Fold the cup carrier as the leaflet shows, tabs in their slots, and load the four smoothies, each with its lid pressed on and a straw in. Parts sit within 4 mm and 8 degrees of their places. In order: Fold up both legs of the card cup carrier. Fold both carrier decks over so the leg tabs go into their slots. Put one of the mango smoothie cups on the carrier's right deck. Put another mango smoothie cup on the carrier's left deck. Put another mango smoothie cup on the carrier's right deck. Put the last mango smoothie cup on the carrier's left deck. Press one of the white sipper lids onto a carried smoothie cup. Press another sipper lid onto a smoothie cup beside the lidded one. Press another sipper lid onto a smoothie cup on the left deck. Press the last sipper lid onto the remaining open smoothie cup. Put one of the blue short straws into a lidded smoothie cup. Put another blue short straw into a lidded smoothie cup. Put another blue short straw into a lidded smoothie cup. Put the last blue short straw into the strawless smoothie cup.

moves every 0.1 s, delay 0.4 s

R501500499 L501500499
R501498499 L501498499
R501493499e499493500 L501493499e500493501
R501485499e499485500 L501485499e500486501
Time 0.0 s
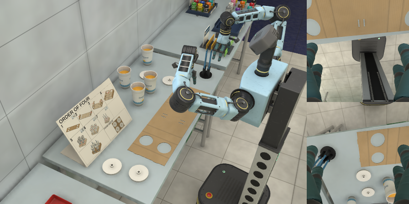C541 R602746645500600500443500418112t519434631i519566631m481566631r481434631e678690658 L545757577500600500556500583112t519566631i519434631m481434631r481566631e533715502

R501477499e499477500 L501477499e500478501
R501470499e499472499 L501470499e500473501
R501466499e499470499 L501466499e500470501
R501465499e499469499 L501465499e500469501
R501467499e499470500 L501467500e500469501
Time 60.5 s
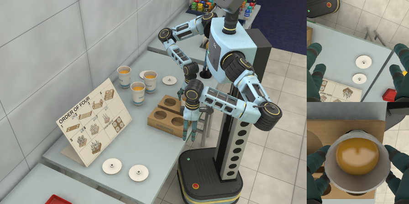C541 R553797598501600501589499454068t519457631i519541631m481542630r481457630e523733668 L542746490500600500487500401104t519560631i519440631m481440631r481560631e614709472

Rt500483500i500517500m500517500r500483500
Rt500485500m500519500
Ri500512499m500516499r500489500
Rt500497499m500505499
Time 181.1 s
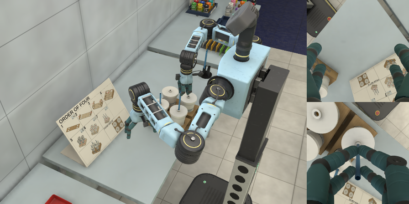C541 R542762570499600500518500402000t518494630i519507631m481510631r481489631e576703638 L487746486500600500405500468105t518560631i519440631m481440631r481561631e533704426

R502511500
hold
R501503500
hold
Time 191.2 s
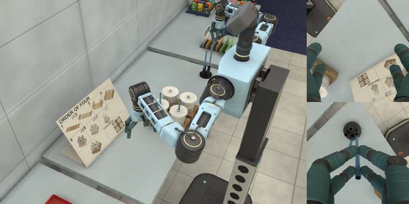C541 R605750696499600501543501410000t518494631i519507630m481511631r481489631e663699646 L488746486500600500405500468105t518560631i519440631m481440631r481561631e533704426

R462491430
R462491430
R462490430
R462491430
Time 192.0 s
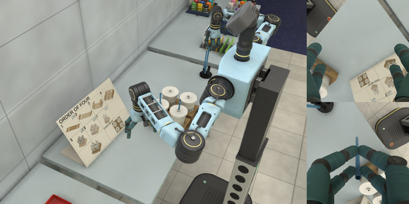C541 R588742653500600501543501410000t518494630i519507630m481511631r481489631e663699646 L488746486500600500405500468105t518560631i519440631m481440631r481561631e533704426

R462491430e419493514
R463491431
R464492433499500500500
R467495438
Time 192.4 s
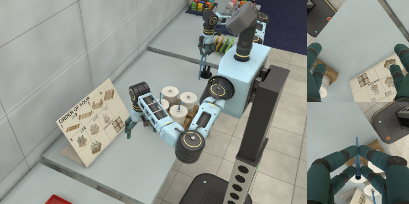C541 R575740632500600501543501410000t518494630i519507630m481511631r481489631e647700654 L488746486500600500405500468105t518560631i519440631m481440631r481561631e533704426

R475504452
R484512468
R493513483
R498509492
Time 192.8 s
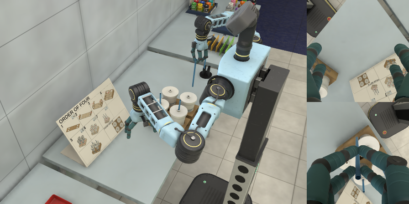C541 R563737612501600501543501410000t518494630i519507630m481511631r481489631e621697657 L487746486500600500405500468105t518560631i519440631m481440631r481561631e533704426

hold
hold
hold
R501500500
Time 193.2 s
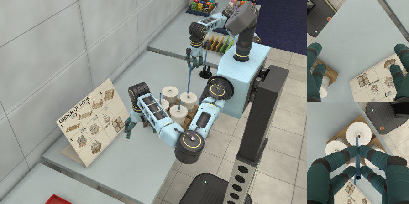C541 R556739600501600501543500410000t518494630i519507630m481511631r481489631e606697655 L487746486500600500405500468105t518560631i519440631m481440631r481561631e534704426

hold
hold
R502500501
R502500502
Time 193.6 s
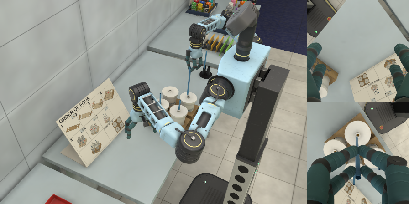C541 R556740599501600500543500410000t518494630i519507630m481511631r481489631e605698655 L488746486500600500405500468105t518560631i519440631m481440631r481561631e534704426

hold
hold
hold
R506502499
R509505499
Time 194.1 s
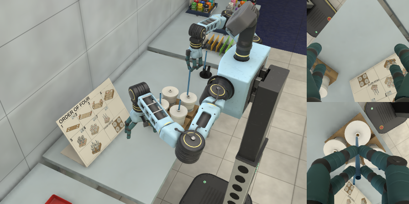C541 R556740599501600500543500410000t518494630i519507630m481511631r481489631e606698655 L487746486500600500405500468105t518560631i519440631m481440631r481561631e534704426

R509506499
R506505500
R504505500
R502505500
R502505500
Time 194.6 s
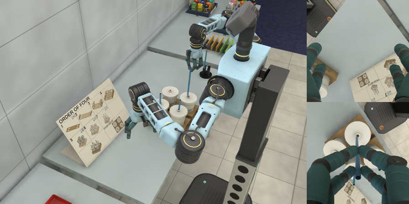C541 R557741599501600500543500410000t518494630i519507630m481511631r481489631e606698655 L487746486500600500405500468105t518560631i519440631m481440631r481561631e534704426

R501504500
R502503500
hold
hold
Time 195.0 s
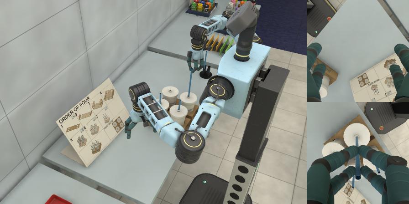C541 R558743599501600500543500410000t518494630i519507630m481511631r481489631e607699655 L487746486500600500405500468105t518560631i519440631m481440631r481561631e534704426

hold
R501509501
R500518502499500500500
R501531502
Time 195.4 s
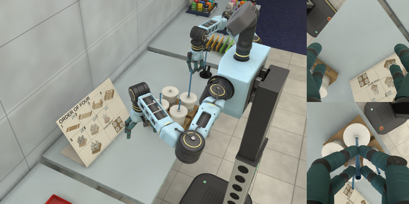C541 R558744599501600500543500410000t518494630i519507630m481511631r481489631e608700655 L487746486500600500405500468105t518560631i519440631m481440631r481561631e534704426

R501541503498500501500
R502549503e509518501
R502553503
R503551502499500501500
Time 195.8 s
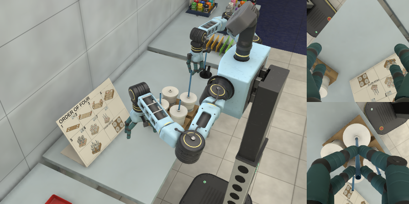C541 R558747599501600500543499410000t518494630i519507630m481511631r481489631e608701656 L487746486500600500405500468105t518560631i519440631m481440631r481561631e534704426

R502546501
R502536500
R502527500
R502517500
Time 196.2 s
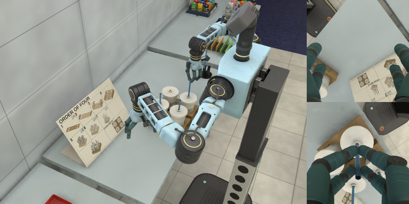C541 R558762600500600498543498410000t518494630i519507630m481511631r481489631e610706656 L488746486500600500405500468105t518560631i519440631m481440631r481561631e534704426

R502511500
R501506500
hold
hold
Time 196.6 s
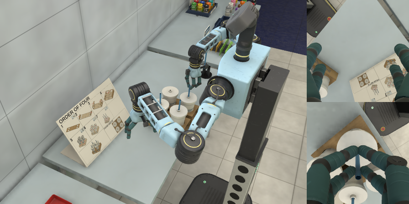C541 R558773600500600498543498410000t518494630i519507630m481511631r481489631e611711655 L487746486500600500405500468105t518560631i519440631m481440631r481561631e534704426

hold
hold
Rt500498500i500500499m500498499r500501499
Rt500491501i500507501m500504500r500495500
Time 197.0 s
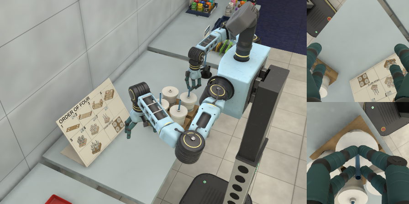C541 R558776600500600498543498410000t518494630i519507630m481511631r481490631e611713655 L487746486500600500405500468105t518560631i519440631m481440631r481561631e533704426

Rt500487501i500512501m500509500r500491500
Rt500489500i500512501m500509500r500491500
Rr500494500
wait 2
R502498500
R502488500
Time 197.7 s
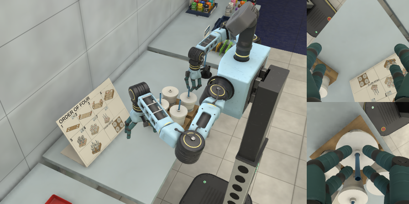C541 R558776600500600498543498410018t518483631i519516631m481517631r481483631e611713655 L487746486500600500405500468105t518560631i519440631m481440631r481561631e533704426

R502475502
R505462510
R509457521
R516465539
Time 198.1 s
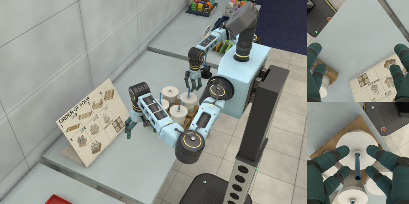C541 R558776600500600498543498410024t518480631i519520631m481520631r481480631e611713655 L487746486500600500405500468105t518560631i519440631m481440631r481561631e533704426

R521479554
R525491565
R527497570501500500500
R528499571
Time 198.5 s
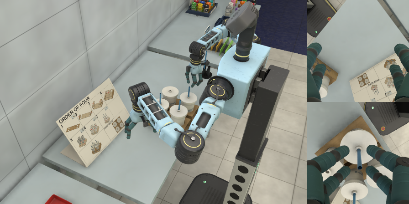C541 R558766602499600498543498410024t518480631i519520631m481520631r481480631e614709656 L487746486500600500405500468105t518560631i519440631m481440631r481561631e533704426

R528499571
R528499571
R528499572
R529500572502500499500
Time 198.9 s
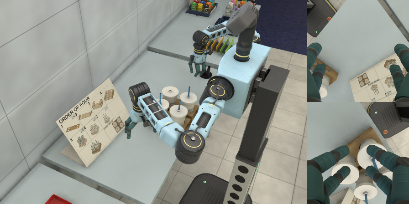C541 R565761620499600497543498410024t518480631i519520631m481520631r481480631e633705657 L488746486500600500405500468105t518560631i519440631m481440631r481561631e534704426

R529500572
R528500572
R528500572
R528500572
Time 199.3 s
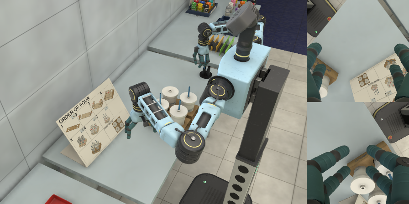C541 R573761642499600497543498410024t518480631i519520631m481520631r481480631e649703653 L488746486500600500405500468105t518560631i519440631m481440631r481561631e533704426

R528500572
R528500572
R528501571502500500500
R526504567
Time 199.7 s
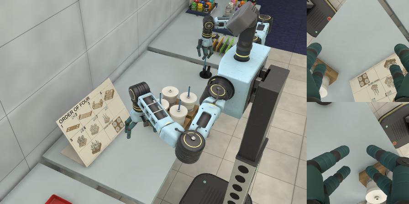C541 R581761664500600498543498410024t518480631i519520631m481520631r481480631e656701650 L488746486500600500405500468105t518560631i519440631m481440631r481561631e533704426

R524508560
R518515544
R512519527
R507516513
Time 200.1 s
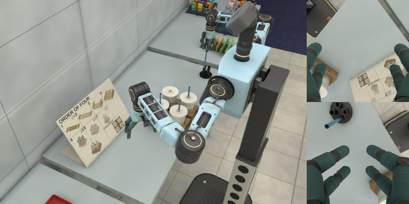C541 R590761686500600498543498410024t518480631i519520631m481520631r481480631e656701650 L488746486500600500405500468105t518560631i519440631m481440631r481561631e533704426

R503510505
hold
hold
hold
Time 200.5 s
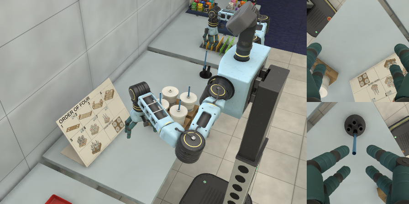C541 R596764702500600498543499410024t518480631i519520631m481520631r481480631e653702652 L488746486500600500405500468105t518560631i519440631m481440631r481561631e533704426

hold
hold
hold
R500499498
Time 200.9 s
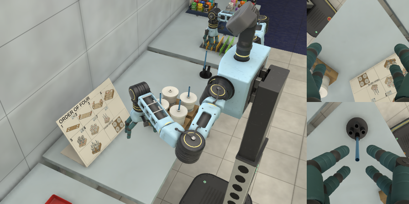C541 R596767703500600499543499410024t518480631i519520631m481520631r481480631e652703652 L488746486500600500405500468105t518560631i519440631m481440631r481561631e533704426

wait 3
R500508499501500500500
R500517499
R500526499
R500530499
R501529499
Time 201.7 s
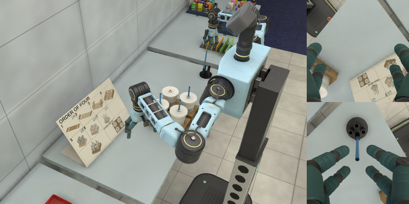C541 R596767703500600499543500410024t518480631i519520631m481520631r481480631e652703652 L488746486500600500405500468105t518560631i519440631m481440631r481561631e533704426

R501524499
R501515499
R501508499
hold
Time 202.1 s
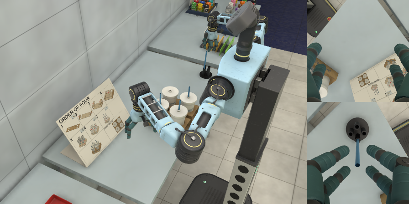C541 R596773703500600500543500410024t518480631i519520631m481520631r481480631e651704652 L488746486500600500405500468105t518560631i519440631m481440631r481561631e533704426

hold
hold
hold
Rt500504500i500495500m500494500r500505500
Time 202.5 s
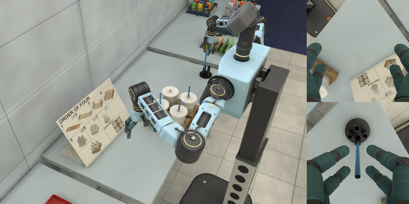C541 R596780703500600500543500410024t518480631i519520631m481520631r481480631e650705653 L488746486500600500405500468105t518560631i519440631m481440631r481561631e533704426

hold
Rt500504500i500495500r500505500
Rt500504500i500494500m500494500r500505500
Rt500504500i500495500m500494500r500505500
Rt500504500i500495500m500494500r500505500
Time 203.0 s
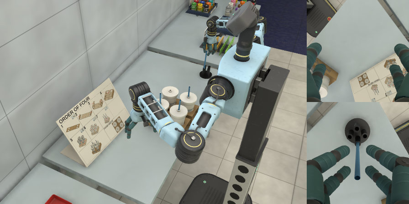C541 R596780703500600500543500410020t518482631i519518631m481518631r481482631e650705653 L488746486500600500405500468105t518560631i519440631m481440631r481561631e533704426

Rt500504500i500494500m500494500r500505500
Rt500504501i500495500m500499500r500500499
Rt500504500i500494499m500500499r500500499
Rt500505500i500496500
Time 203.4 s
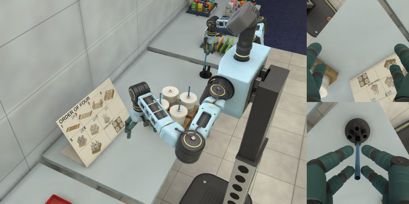C541 R596780703500600500543500410009t518487631i519512631m481511631r481487631e650705653 L488746486500600500405500468105t518560631i519440631m481440631r481561631e533704426

Rt500501499i500498499m500495498r500503499
Rt500504498i500494497m500490497r500508498
Rt500503498m500491497
Rt500502499i500496498m500494498r500506498
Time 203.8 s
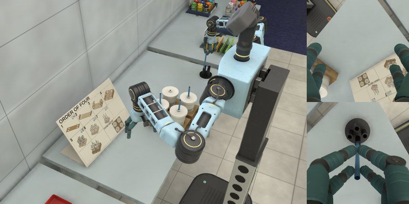C541 R596780703500600500543500410000t518492631i519507631m481511632r481487631e650705653 L488746486500600500405500468105t518560631i519440631m481440631r481561631e533704426

Rm500494498
hold
hold
hold
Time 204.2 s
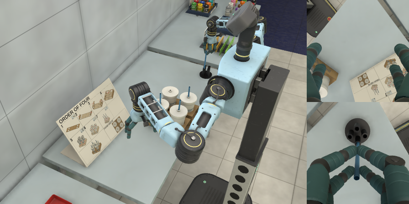C541 R596780703500600500543500410000t518493631i519505630m481509631r481488631e650705653 L488746486500600500405500468105t518560631i519440631m481440631r481561631e533704426

hold
R500487499
R500473499
R501454499
R500442497
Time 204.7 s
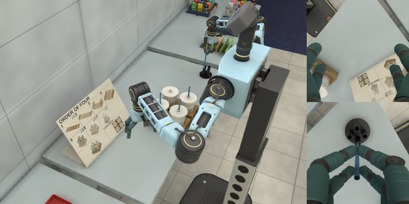C541 R596780703500600500543500410000t518492631i519505630m481509631r481488631e650705653 L488746486500600500405500468105t518560631i519440631m481440631r481561631e533704426

R494437489
R486441478
R475454463
R466468451
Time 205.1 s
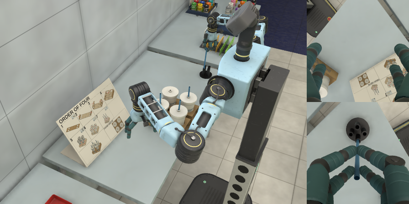C541 R596772703500600501543501410000t518492631i519505630m481509631r481488631e651704652 L488746486500600500405500468105t518560631i519440631m481440631r481561631e533704426

R460478443
R457483439i500497498
R456486437
R456487437
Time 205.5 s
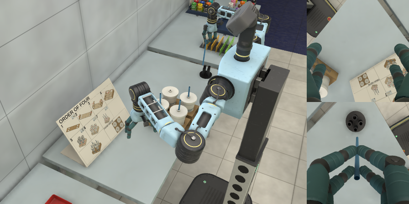C541 R591754696500600501543501410000t518492631i519505630m481509631r481488631e653701651 L488746486500600500405500468105t518560631i519440631m481440631r481561631e533704426

R457487436i500497499
R457487436e466502511
R457487436e460501510
R456487437e454501509
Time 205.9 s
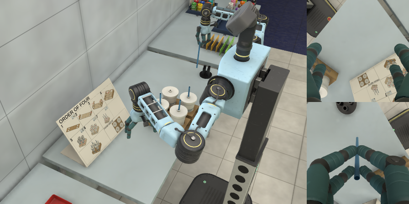C541 R577749678500600501543501410000t518492631i519506630m481509631r481488631e650702653 L488746486500600500405500468105t518560631i519440631m481440631r481561631e533704426

R456487437e450499508
R456486437e444500504
R457486437e441500501
R457486437e438498497
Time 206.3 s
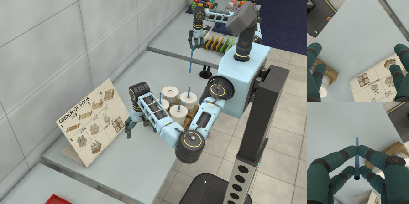C541 R564745659500600501543501410000t518492631i519506630m481509631r481488631e641703656 L488746486500600500405500468105t518560631i519440631m481440631r481561631e533704426

R458487437
R458487438
R460489441e440487483
R463493446e448485482
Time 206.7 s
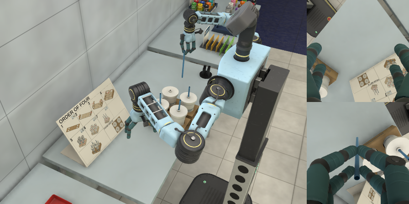C541 R549741640500600501543501410000t518492631i519506630m481509631r481488631e624703658 L487746486500600500405500468105t518560631i519440631m481440631r481561631e533704426

R472502459
R483510473
R492511486
R498508495
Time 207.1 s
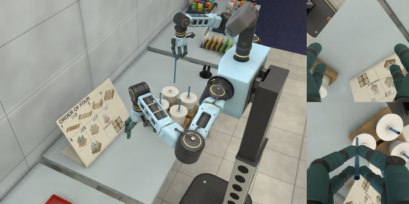C541 R536737621501600501543501410000t518492631i519506630m481509631r481488631e604701655 L487746486500600500405500468105t518560631i519440631m481440631r481561631e533704426

hold
hold
hold
hold
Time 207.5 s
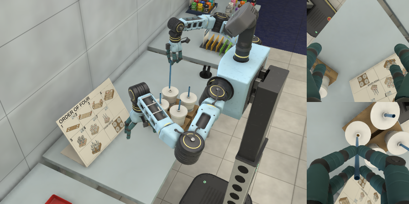C541 R530739612501600501543501410000t518492631i519506630m481509631r481488631e594699651 L487746486500600500405500468105t518560631i519440631m481440631r481561631e533705426

hold
hold
R503500501
hold
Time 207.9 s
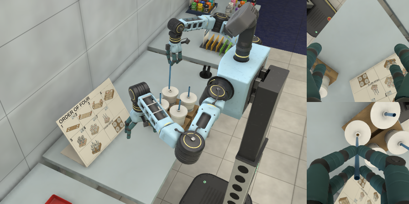C541 R529740612500600500543500410000t518492631i519506630m481509631r481488631e594699650 L487746486500600500405500468105t518560631i519440631m481440631r481561631e533705426

hold
R502500501
hold
hold
R505502501
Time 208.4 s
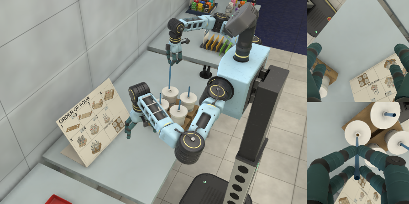C541 R530740612500600500543500410000t518492631i519506630m481509631r481488631e594699651 L487746486500600500405500468105t518560631i519440631m481440631r481561631e533705426

R509505501
R509506501
R507506501
R504505501
R502505501
R501505500
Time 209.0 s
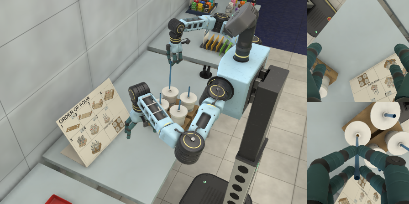C541 R530741613500600500543500410000t518492631i519506630m481509631r481488631e595700651 L487746486500600500405500468105t518560631i519440631m481440631r481561631e533705426

R501505500
hold
hold
hold
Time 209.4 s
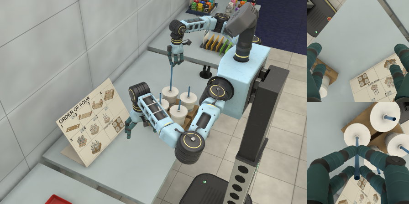C541 R532743613500600500543500410000t518492631i519506630m481509631r481488631e596700652 L487746486500600500405500468105t518560631i519440631m481440631r481561631e533705426

hold
R502508501
R502518501
R502531501499500501500
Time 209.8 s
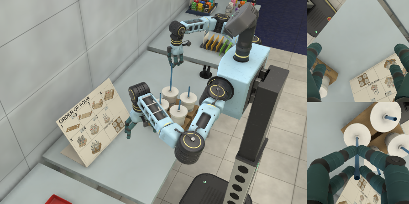C541 R532744613500600500543500410000t518492631i519506630m481509631r481488631e596701652 L487746486500600500405500468105t518560631i519440631m481440631r481561631e533705426

R502541501
R502549502
R502553501
R502551501
R502546500
